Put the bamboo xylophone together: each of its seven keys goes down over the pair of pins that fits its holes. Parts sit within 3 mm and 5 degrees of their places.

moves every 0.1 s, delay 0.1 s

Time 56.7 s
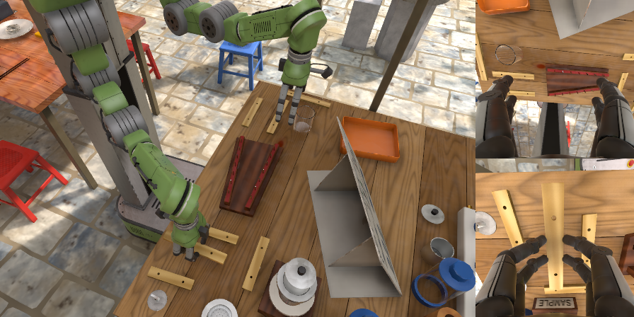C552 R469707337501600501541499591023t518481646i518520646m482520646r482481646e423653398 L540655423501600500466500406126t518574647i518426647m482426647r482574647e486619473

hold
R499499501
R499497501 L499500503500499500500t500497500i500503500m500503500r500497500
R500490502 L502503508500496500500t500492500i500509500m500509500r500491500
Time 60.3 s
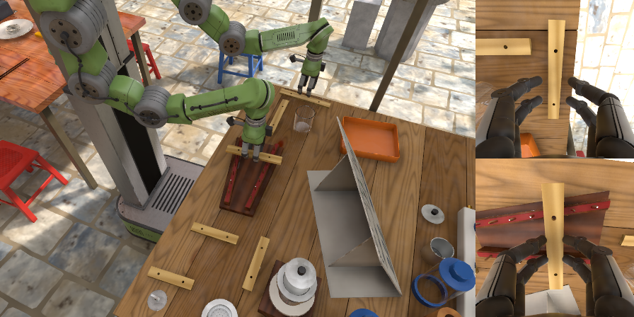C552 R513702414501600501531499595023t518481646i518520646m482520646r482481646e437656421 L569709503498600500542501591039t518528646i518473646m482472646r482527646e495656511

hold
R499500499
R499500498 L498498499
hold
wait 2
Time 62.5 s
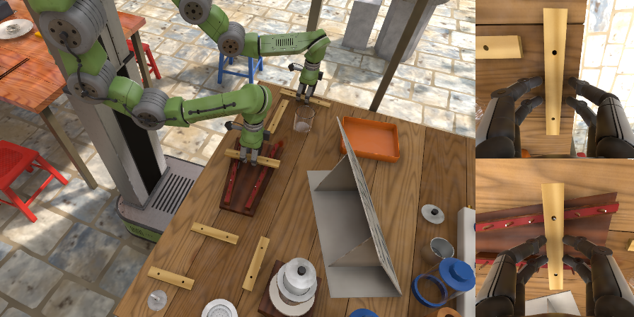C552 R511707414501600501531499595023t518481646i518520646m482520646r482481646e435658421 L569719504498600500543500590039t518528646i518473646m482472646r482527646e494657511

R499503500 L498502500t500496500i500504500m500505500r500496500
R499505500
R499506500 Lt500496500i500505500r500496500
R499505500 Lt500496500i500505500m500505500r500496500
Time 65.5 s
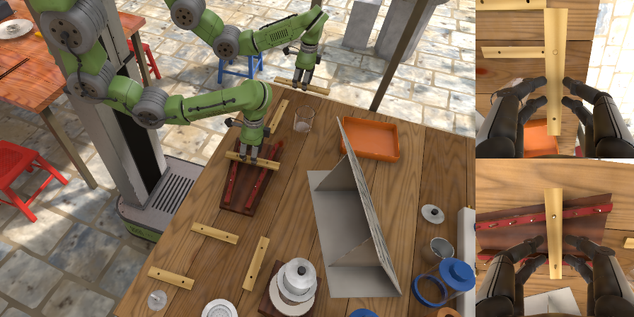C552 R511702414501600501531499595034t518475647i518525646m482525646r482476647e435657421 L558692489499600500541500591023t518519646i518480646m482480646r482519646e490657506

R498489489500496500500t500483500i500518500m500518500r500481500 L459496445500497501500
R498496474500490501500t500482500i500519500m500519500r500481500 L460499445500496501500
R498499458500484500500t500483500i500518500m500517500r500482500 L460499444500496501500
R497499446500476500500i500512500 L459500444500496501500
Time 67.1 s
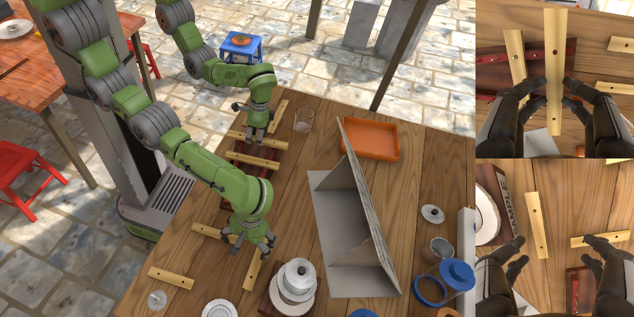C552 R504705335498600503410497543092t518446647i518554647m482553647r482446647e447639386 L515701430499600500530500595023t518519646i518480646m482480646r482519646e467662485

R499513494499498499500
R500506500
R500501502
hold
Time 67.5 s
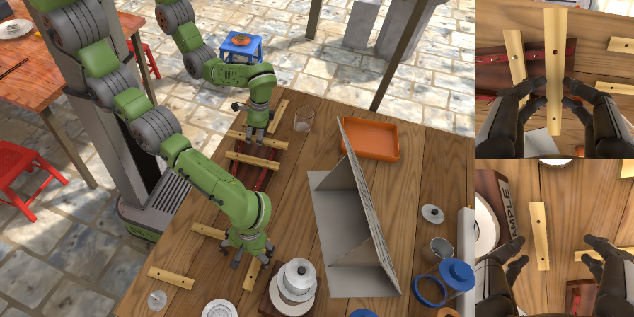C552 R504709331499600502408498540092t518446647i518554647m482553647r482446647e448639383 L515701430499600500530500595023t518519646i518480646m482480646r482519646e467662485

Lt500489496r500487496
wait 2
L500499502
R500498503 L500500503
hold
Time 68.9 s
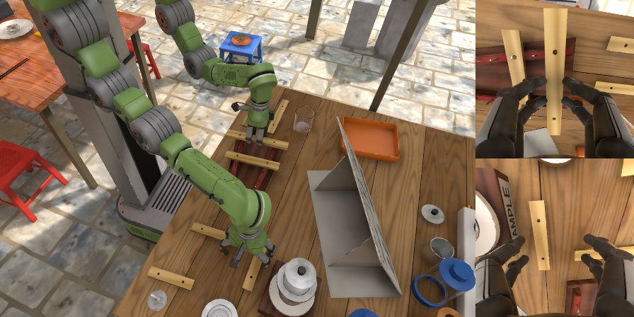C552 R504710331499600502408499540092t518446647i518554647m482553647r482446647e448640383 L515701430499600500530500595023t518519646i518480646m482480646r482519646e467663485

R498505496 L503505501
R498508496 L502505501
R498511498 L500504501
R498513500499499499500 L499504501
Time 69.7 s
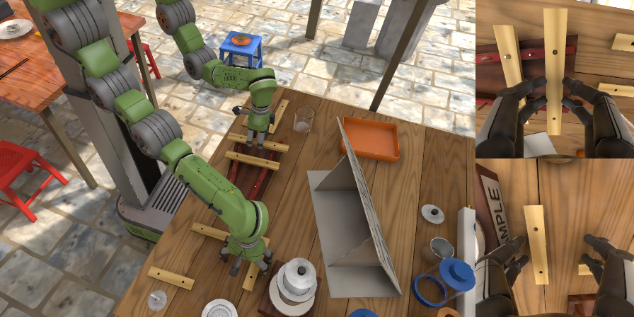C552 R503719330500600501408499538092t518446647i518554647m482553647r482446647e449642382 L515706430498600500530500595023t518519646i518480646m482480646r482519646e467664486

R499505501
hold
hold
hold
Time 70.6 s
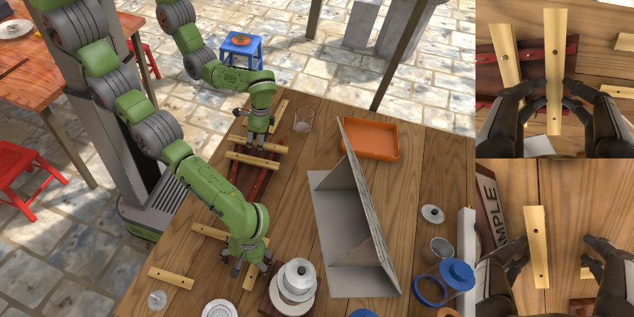C552 R504720329499600501408499538085t518452647i518553646m482552646r482447646e449642381 L515708430499600500530500595023t518519646i518480646m482480646r482519646e467664486

Ri500494501m500494501 L500502501
Rt500501500i500494501m500494501r500506501
Rt500502501i500494501m500494501r500506501
Rr500506500
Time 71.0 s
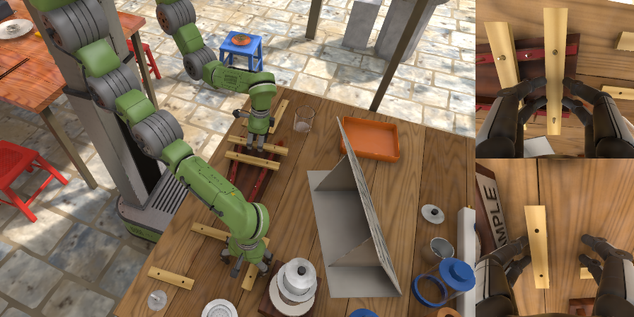C552 R503720329499600501408499538082t518452646i518549646m482549646r482452646e449642381 L516709430499600500530500595023t518519646i518480646m482480646r482519646e467665486

Rt500502500i500495500m500495500r500505500
Rt500502500i500495500m500495500r500505500
Rt500502500r500505500
Rt500503500i500495500m500495500r500505500
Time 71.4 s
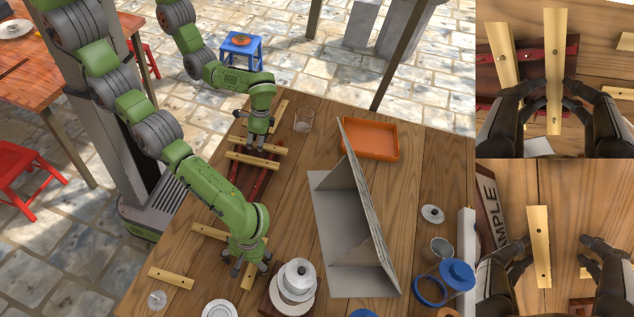C552 R503720329499600501408499538076t518455647i518546647m482546646r482455646e449642381 L515709430498600500530500595023t518519646i518480646m482480646r482519646e467665486

Rt500503500i500495500m500495500r500505500
Rt500504500i500495500m500495500r500505500
Rt500505500i500495500m500495500r500505500
R498502502i500495500m500495500r500505500
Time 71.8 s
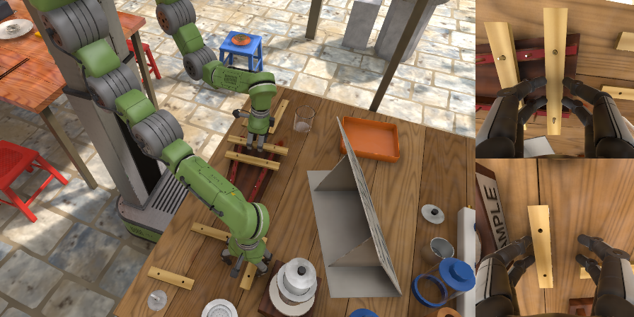C552 R504720329499600501408499538070t518458647i518544646m482543646r482458646e449642381 L515709430498600500530500595023t518519646i518480646m482480646r482519646e467665486

Rt500505499i500495500m500495500r500505500
Rt500505499i500495500m500495500r500505500
Rt500505500i500495500m500495500r500505500
Rt500504500i500495500m500495500r500505500
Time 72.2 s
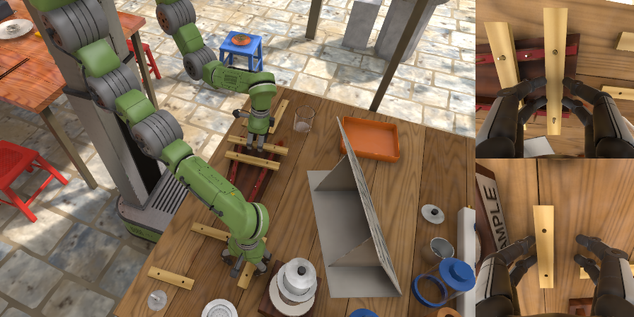C552 R503720329499600501408499538061t518464646i518541646m482540646r482462646e449642381 L515709430498600500530500595023t518519646i518480646m482480646r482519646e467665486

Rt500504500i500495500m500495500r500505500
Rt500505500i500495500m500495500r500505500
Rt500494500i500500501m500501500r500497500 Lt500488495m500513496
Rt500487500i500507500m500508500r500489500
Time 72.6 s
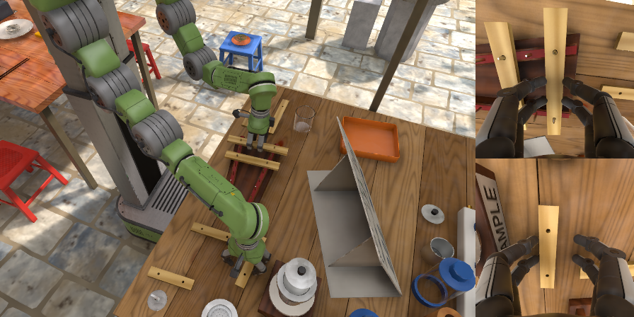C552 R503720329499600501408499538053t518469646i518537646m482537646r482466646e449642381 L515709430498600500530500595023t518519646i518480646m482480646r482519646e467665486

Rt500481500i500516500m500516500r500480500
Rt500483500i500523500m500523500r500475499
Ri500523499m500521499r500477498
Rt500494500i500517499m500517499r500488499
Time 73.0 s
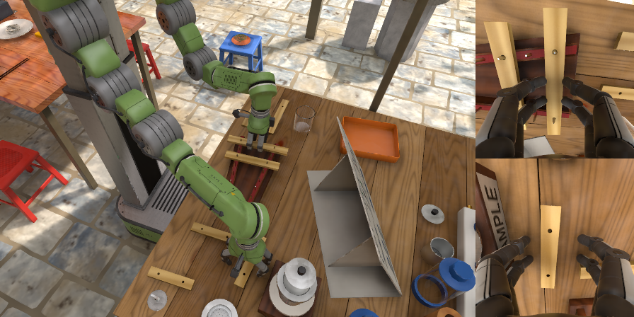C552 R504720329499600501408499538080t518452647i518548647m482548646r482450647e449642381 L516709430498600500530500595023t519518646i518480646m482480646r482519646e467665486

Ri500511498r500501500
Ri500505499m500499500r500507501
Ri500498500m500493501r500507501
Rt500504500i500493502m500493502r500506502
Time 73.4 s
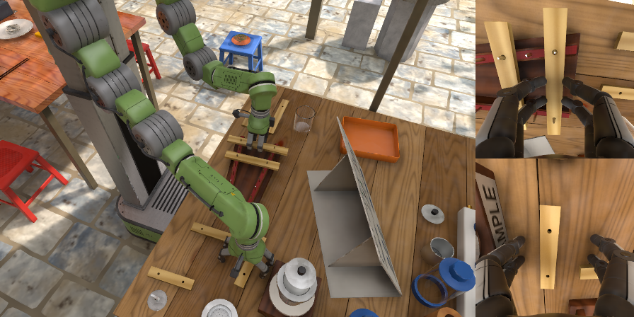C552 R503720329499600501408499538103t518446646i518564645m482564646r482441646e449642382 L516709430499600500530500595023t518518646i518480646m482480646r482519646e467665486

R499500502t500509501i500485503m500487503r500511502
R499493502t500512501i500480503m500481503r500517502
R499486502t500509500r500516501
R499479501
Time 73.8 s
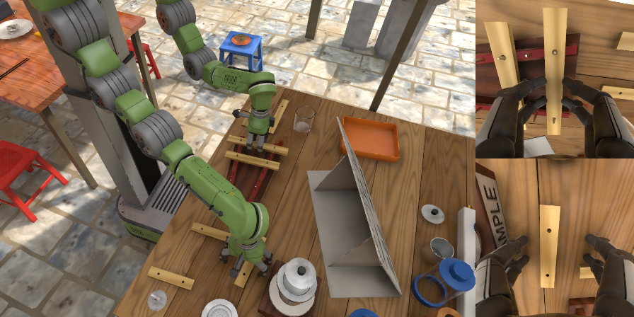C552 R503719330499600501408499538083t518453647i518552648m482553648r482450648e449642382 L516709430499600500530500595023t519518646i518480646m482480646r482519646e467665486

R499477501t500489499i500508498m500508498r500490499
R499481501m500510498
R499487502
R499493502
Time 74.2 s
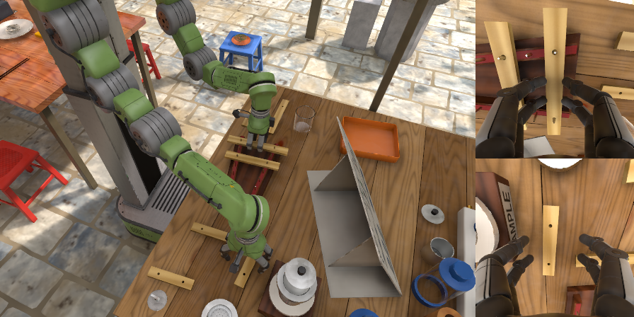C552 R503711329500600501408500538084t518449647i518550647m482550648r482451648e448640382 L516709430499600500530500595023t518518646i518480646m482480646r482519646e467665486

hold
hold
hold
hold
hold
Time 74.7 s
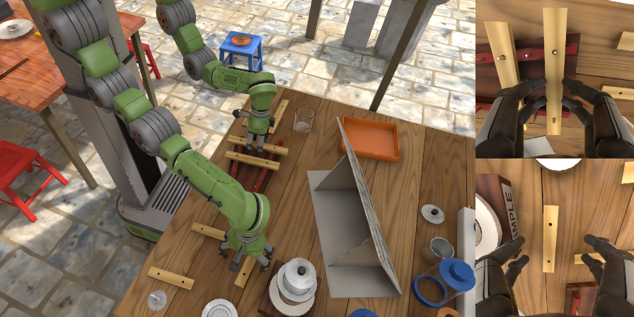C552 R503710330499600501408499538092t518446646i518554646m482554647r482447647e448640382 L516709430499600500530500595023t519518646i518480646m482480646r482519646e467665486

hold
Rt500509500i500494500m500495500r500505500
Rt500515500i500488500m500489500r500510500
Ri500487500m500488500r500511500
Rt500507500i500487500m500488500r500511500
Ri500488500m500488500r500511500
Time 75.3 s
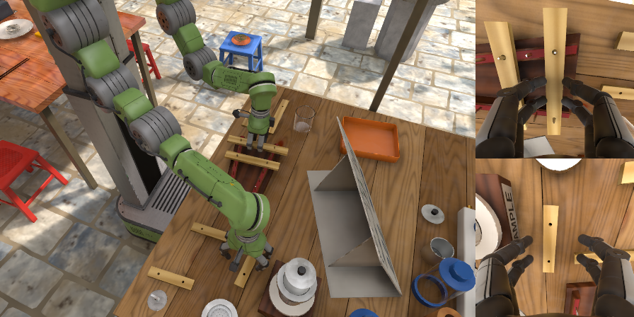C552 R503710330499600501408499538068t518460646i518543646m482544647r482456647e448640382 L516709430499600500530500595023t518518646i518480646m482480646r482519646e467665486

Rt500501500i500488500m500488500r500512500
Rt500505500i500490500m500489500r500512500
Rt500511500i500495500m500495500r500505500
Rt500507500i500499500m500499499
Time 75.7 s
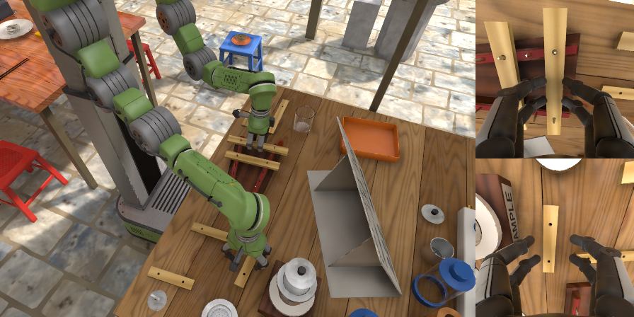C552 R503710330499600501408499538052t518463646i518530646m482531647r482469647e448640382 L516709430499600500530500595023t519518646i518480646m482480646r482519646e467665486

Ri500493499m500493498r500507498
Rt500501500i500498500m500498500r500503500
Rt500502500i500498500m500498500r500503499
Rt500507499i500494499m500494499r500507499
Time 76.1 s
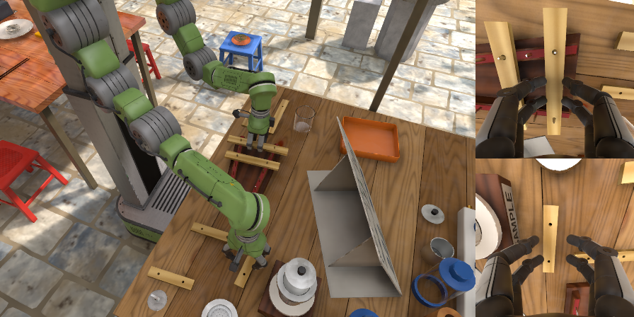C552 R503710330499600501408499538042t518469646i518526646m482527646r482473646e448640382 L516709430499600500530500595023t518518646i518480646m482480646r482519646e467665486

Rt500501500i500501500m500500501r500499500
Rt500503499i500495499m500495499r500505499
Rt500499501i500504501m500504501r500496501
hold
hold
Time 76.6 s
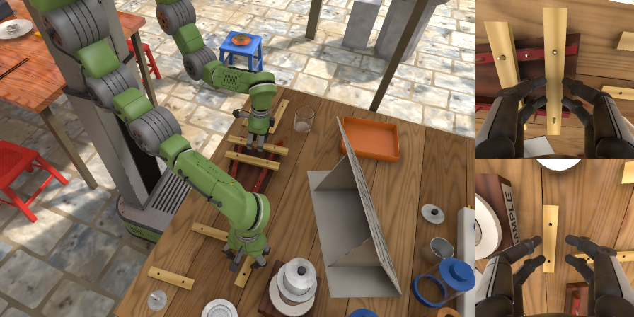C552 R503710330499600501408499538035t518473646i518524646m482524646r482476646e448640382 L516709430499600500530500595023t519518646i518480646m482480646r482519646e467665486

R501501502500502500500
R505505503500505500500
R507510503500506500500
R507514502500506500500
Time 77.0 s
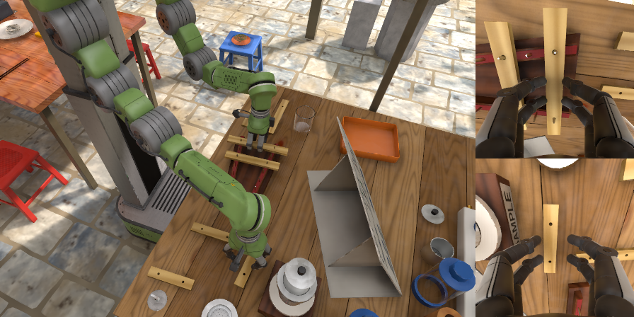C552 R504711330499600501409499541040t518472647i518528647m482528647r482472647e449640382 L516709430499600500530500595023t518518646i518480646m482480646r482519646e467665486

R504516502
R501515502
R500512502
R499509502
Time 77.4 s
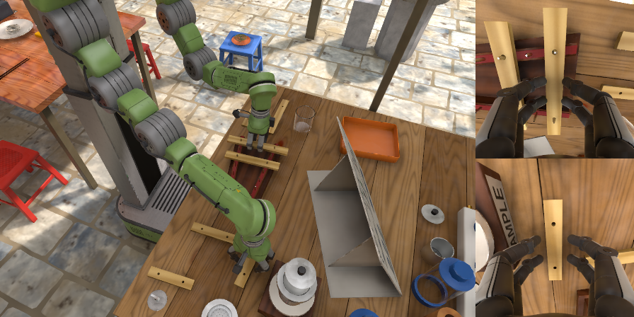C552 R507718330499600502411498546040t518472647i518528647m482528647r482472647e451640381 L516709430499600500530500595023t519518646i518480646m482480646r482519646e467665486

R499504501
R499502502
hold
hold
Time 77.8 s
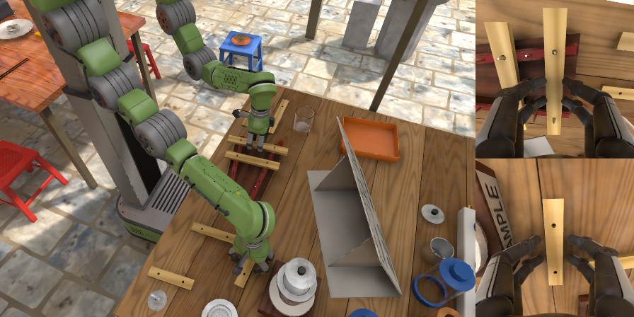C552 R507720330499600501411499546040t518472647i518528647m482528647r482473646e452641381 L515709430499600500530500595023t519518646i518480646m482480646r482519646e467665486

Rt500506500i500495500m500495500r500505500
R499501502
hold
Rt500506500i500495500m500495500r500505500
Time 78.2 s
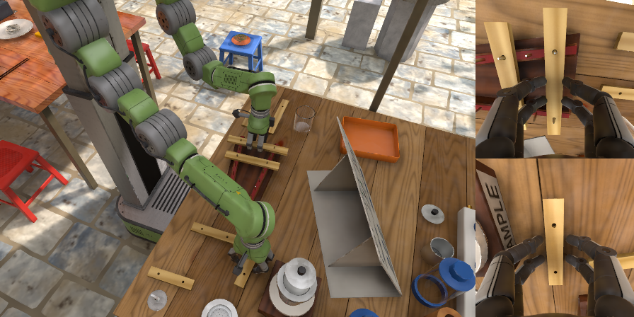C552 R507720330499600501411499546033t518477647i518525647m482524646r482476646e452641381 L515709430499600500530500595023t519518646i518480646m482480646r482519646e467665486

Rt500506500i500495500m500495500r500505500
Rt500506500i500495500r500505500
Rt500501499i500495500m500499500r500505500
Rt500504499i500496499m500495499r500504499
Rt500508497i500490497m500490497r500509497
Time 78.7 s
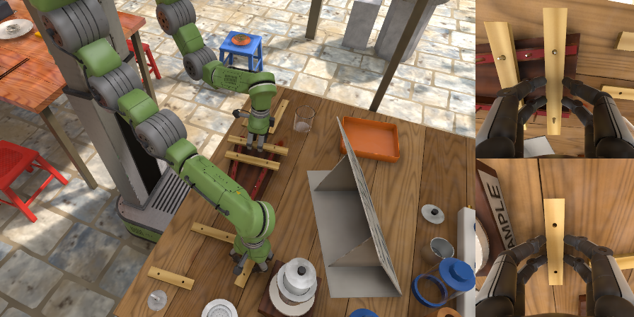C552 R507720330500600501411499546026t518480647i518521647m482521647r482480647e451641381 L516709430499600500530500595023t519518646i518480646m482480646r482519646e467665486

R498501502t500512495i500485494m500484494r500515494 Lt500494498i500507498m500507498r500494499
R498499502 Lt500499500i500501500m500501500r500499500
R499495501t500511496 L500498501t500501500i500499500m500499500r500501500
R499488501 Lt500501500i500498500m500498500r500501500
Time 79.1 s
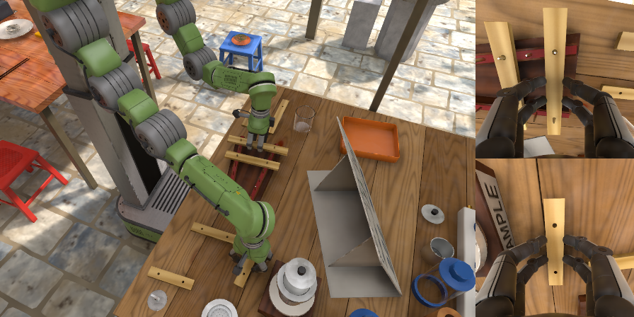C552 R507720330499600501411499546023t518481646i518520646m482520646r482481646e451641381 L516709430499600500530500595024t519519646i518479646m482480647r482520646e467665486

R498475505500502500500 L499494501t500502500i500498500m500498500r500502500
R496459512500504500500 L499487501t500503500i500498500m500497500r500503500
R492454525500510500500 L499479501t500507500i500495500m500494500r500506500
R488462541500519500500 L499471501m500495500
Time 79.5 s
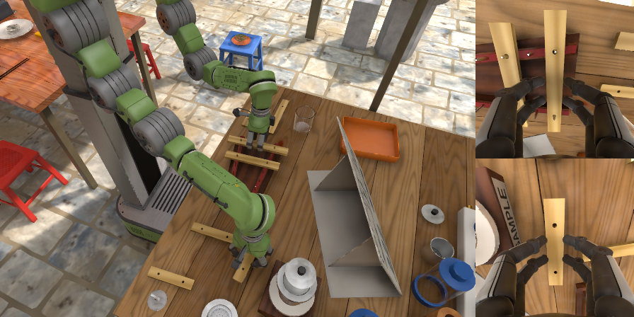C552 R506710332500600501413499548023t518481646i518520646m482520646r482481646e449641384 L516706430499600500530500595029t519522646i518477647m482477647r482522646e467664486

R486477551500527501500 L499472507500497500500r500504500
R487489553501532501500 L499481516500492500500
R490498552501534501500 L499491527500484500500
R493501550501535501500 L498497537500475501500r500501500
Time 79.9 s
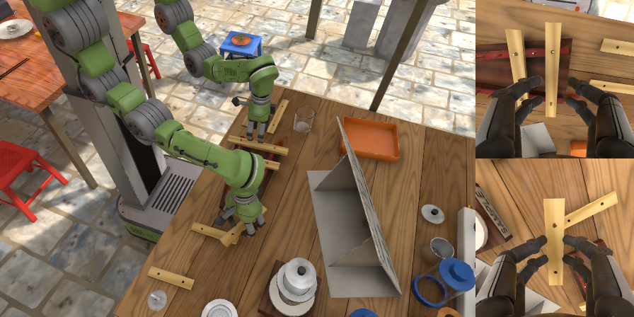C552 R502699351501600500435500576023t518481646i518520646m482520646r482481646e440646397 L515696433499600500525500597039t519527646i518472647m482472647r482527646e467661486

R497500549501535501500 L497501541501469501500
R500499550501536501500 L496501540501466500500
R504500551501535501500 L497501537500465500500
R507501553501533500500 L497502536500465500500
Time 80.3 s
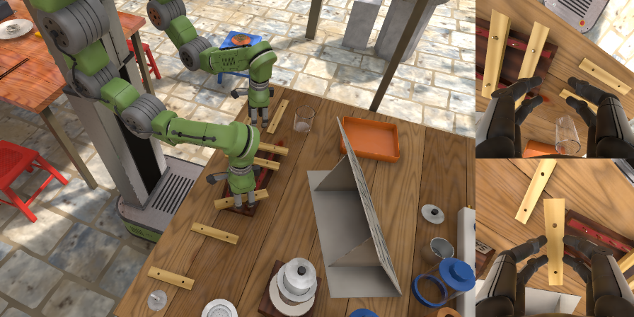C552 R501699372501600500481500598023t518481646i518520646m482520646r482481646e434652408 L515696448499600499483500598039t519528646i518472647m482472647r482528647e462661497

R508501550501529500500 L497504535501465501500
R507503543501522500500 L497505535501465501500
R505505531501514500500 L497507537501466500500
R502507519501508500500 L497510540501466500500
